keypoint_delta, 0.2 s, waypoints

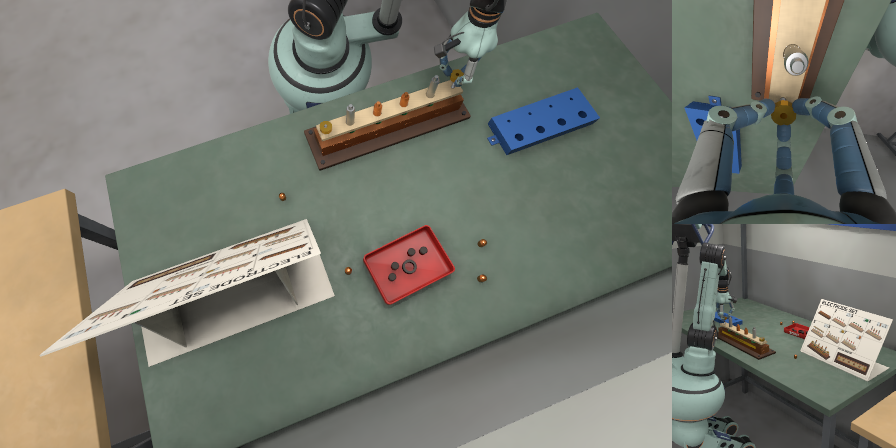R 270 643 572, 0 100 0, -2 0 100, 24, tips 0 -20 146, 17 10 146, -17 10 146. Base. Camera 760, -2 95 30, 100 2 0

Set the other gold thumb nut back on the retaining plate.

R502500501498500513499500484t500510496i487493494m512494494 B500500500
